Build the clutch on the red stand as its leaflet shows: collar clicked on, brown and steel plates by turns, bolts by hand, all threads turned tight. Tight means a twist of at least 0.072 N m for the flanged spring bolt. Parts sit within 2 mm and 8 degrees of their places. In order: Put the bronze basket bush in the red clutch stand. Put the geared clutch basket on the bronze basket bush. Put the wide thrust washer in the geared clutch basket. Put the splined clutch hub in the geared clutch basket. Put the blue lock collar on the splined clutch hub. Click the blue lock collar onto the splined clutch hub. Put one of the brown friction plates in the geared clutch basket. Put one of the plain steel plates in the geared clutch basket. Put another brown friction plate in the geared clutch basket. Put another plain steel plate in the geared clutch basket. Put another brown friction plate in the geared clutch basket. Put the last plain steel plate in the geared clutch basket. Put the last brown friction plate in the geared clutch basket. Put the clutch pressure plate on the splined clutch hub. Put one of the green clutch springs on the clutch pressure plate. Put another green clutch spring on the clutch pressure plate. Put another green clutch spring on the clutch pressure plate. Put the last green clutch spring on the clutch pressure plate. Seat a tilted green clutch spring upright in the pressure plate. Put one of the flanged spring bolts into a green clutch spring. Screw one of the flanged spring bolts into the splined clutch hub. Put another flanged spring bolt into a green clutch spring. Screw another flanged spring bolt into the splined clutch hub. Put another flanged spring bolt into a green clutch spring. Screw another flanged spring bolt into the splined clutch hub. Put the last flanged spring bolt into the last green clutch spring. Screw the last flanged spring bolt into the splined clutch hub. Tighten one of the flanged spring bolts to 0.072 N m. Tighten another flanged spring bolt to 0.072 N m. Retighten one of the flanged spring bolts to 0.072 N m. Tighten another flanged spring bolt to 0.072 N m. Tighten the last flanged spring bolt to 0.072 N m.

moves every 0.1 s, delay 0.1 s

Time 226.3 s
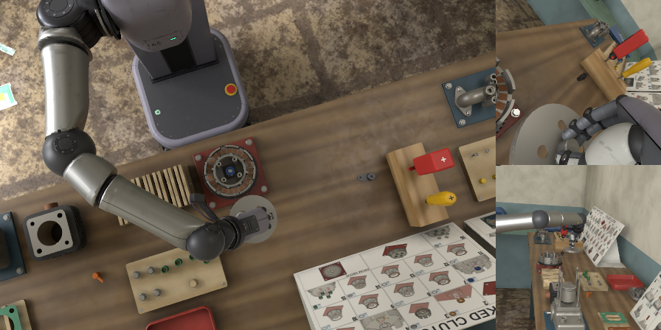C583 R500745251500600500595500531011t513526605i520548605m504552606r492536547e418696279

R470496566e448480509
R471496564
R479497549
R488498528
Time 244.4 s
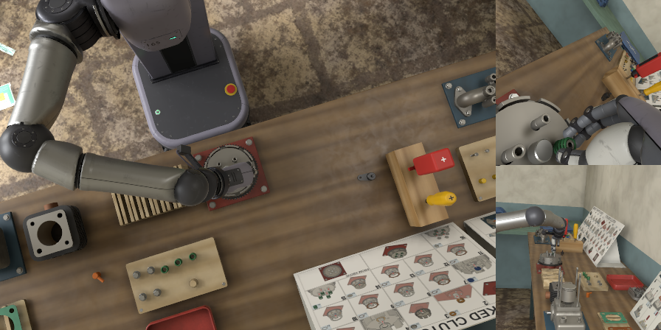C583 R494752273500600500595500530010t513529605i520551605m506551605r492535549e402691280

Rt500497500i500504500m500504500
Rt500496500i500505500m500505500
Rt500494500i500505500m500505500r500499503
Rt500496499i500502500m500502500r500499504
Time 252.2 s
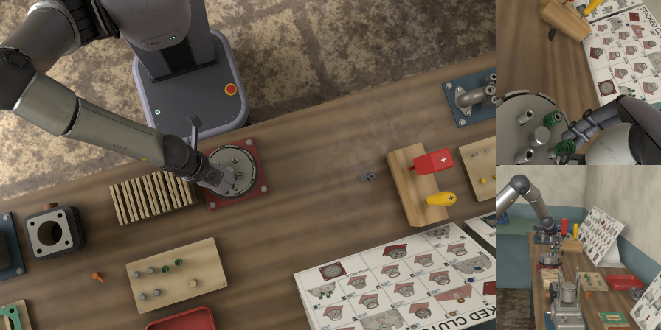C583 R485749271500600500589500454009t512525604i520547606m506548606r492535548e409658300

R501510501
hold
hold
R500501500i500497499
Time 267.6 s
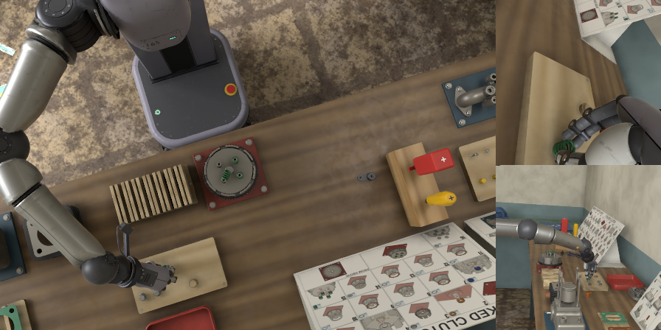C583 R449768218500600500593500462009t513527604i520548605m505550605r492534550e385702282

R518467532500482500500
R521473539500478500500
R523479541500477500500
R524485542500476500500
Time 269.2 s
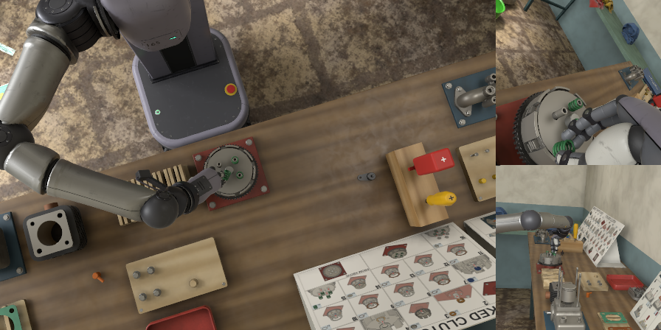C583 R477747271500600499580500561009t513527604i520548605m505550605r491535549e392693281

R512494522
hold
hold
hold
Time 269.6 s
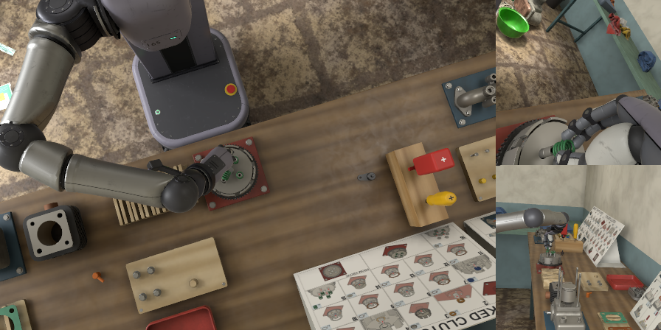C583 R482745280500600499568500573009t513527604i520548605m505550605r491535549e398692280

R501499501
R501500501
R501503501
R501506501
R501507501e501507498
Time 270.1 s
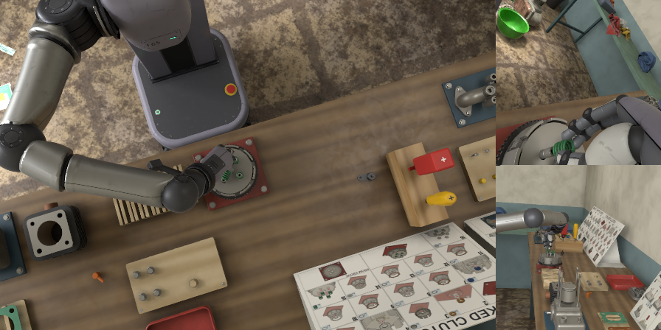C583 R482745280501600499568500573009t513527604i520548605m505550605r491535549e398692280

R501506501
R501505501
R500505501
R500505501
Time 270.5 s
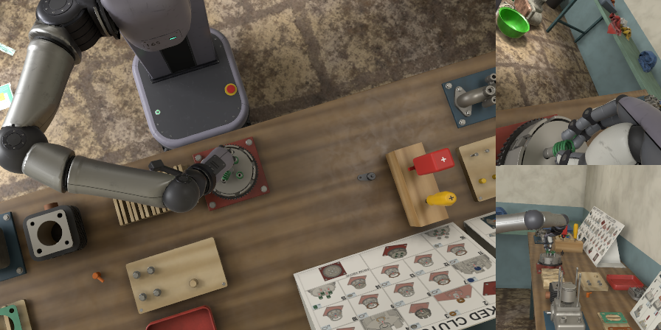C583 R482748280501600500568500573009t513527604i520548605m505550605r491535549e398694280

R500507501
R501509501
R501511501
R501508501
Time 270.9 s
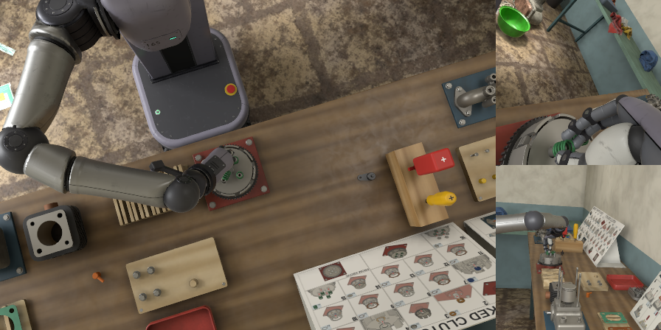C583 R482750280501600499568500573009t513527604i520548605m505550605r491535549e398695280

hold
hold
hold
Rt501507498i499497499m500497499
Rt500502500i500499500m500499500
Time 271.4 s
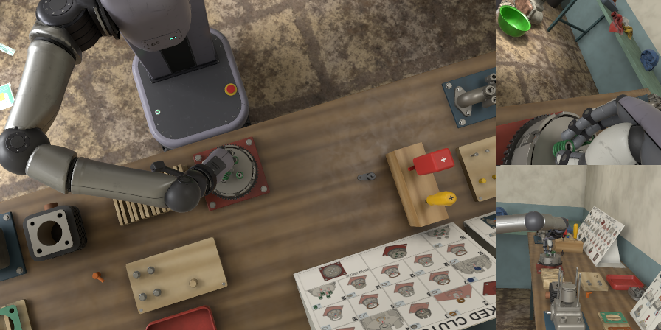C583 R482752280501600499568500573009t513527604i520548605m505550605r491535549e398696279

Rt500499500i500501500m500501500
Rt500498500i500502500m500502500
Rt500497500i500503500m500503500
Rt500496500i500505500m500504500
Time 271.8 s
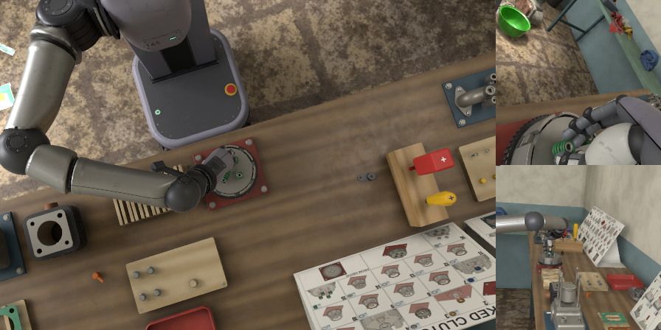C583 R482752280501600499568500573013t512525605i520549606m505552606r491535549e398696279

Rt500496500i500508500m500505500r500499503
Rt500498500r500499504
Rr500499505
Rr500500504
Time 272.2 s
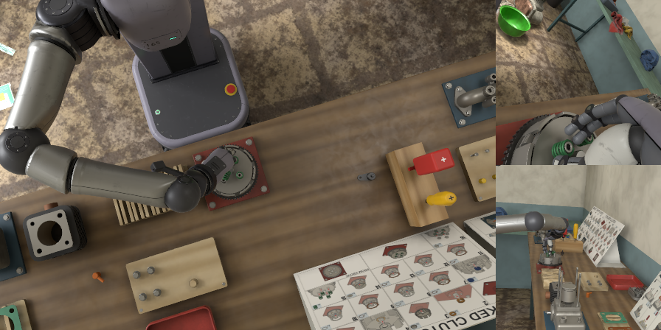C583 R482752280501600499568500573023t512521605i520557606m505557606r491534552e398696279

R500498501
R500489501
R501480501
R501482501
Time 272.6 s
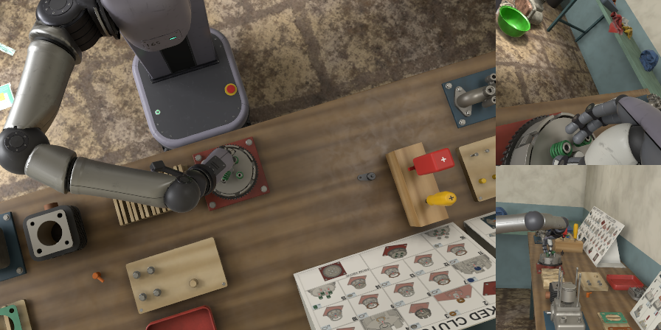C583 R482750280501600500568500573023t512521605i520558606m505557606r491534555e398695279

R501489501
hold
hold
hold
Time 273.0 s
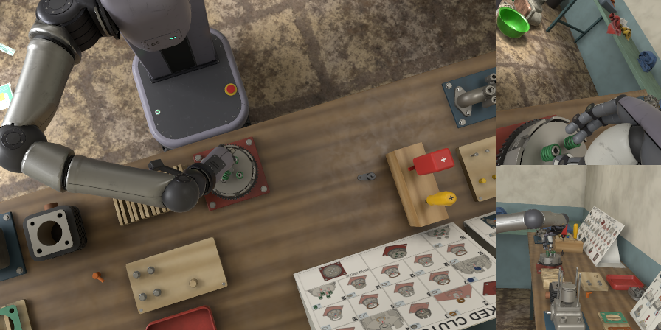C583 R482747280501600499568500573023t512521605i520558606m505557606r491534555e398693280

R501498500500507500500t500499500i499501500m500502500
R502497498500515500500
R503496497500522500500
R503496496500524500500
R503496497500524500500
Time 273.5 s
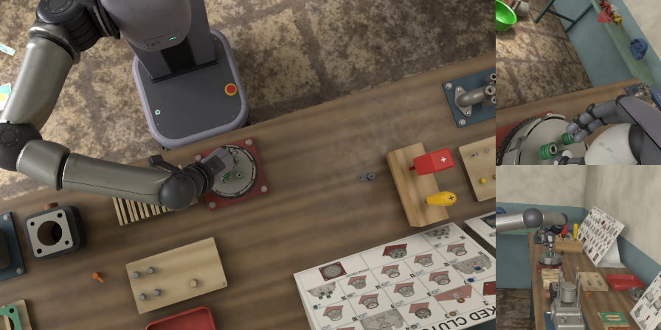C583 R483746279500600499577500563025t512521605i520558606m505559606r491534555e396691281

R503496497500524500500e491489506
R503496497500524500500
R503496497500524500500
R504496497500524500500
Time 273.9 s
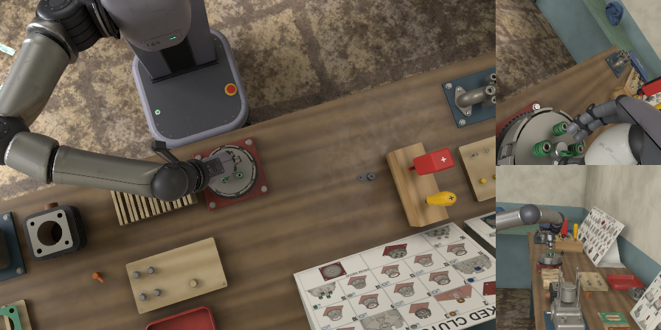C583 R483745278500600500592500538026t512520605i519559606m505559606r491534555e392687283

R504495497500524500500
R504496497500524500500
R503496497500524500500
R503496497500524500500
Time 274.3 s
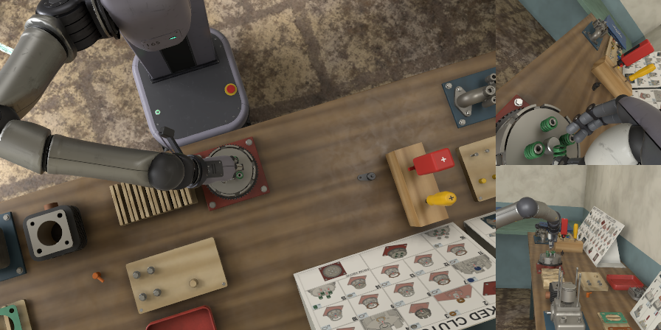C583 R484744276500600500599500510026t512520605i519559606m505559606r491534555e392679287

R503496497500524500500
R503495496500524500500
R504496497500524500500e523464524
R504496497500524500500
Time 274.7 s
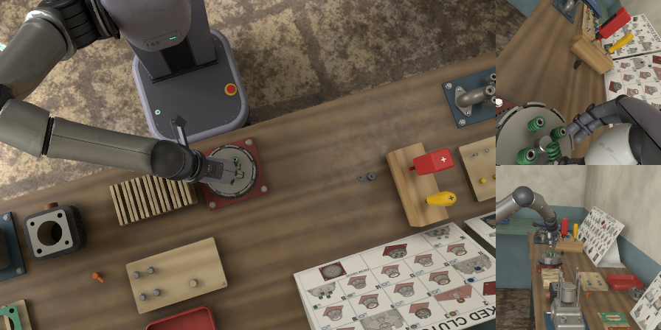C583 R485742275500600500598500482026t512520605i519559606m505559606r491534555e396668293

R503496497500523500500
R502497498500517500500
R501498499
hold
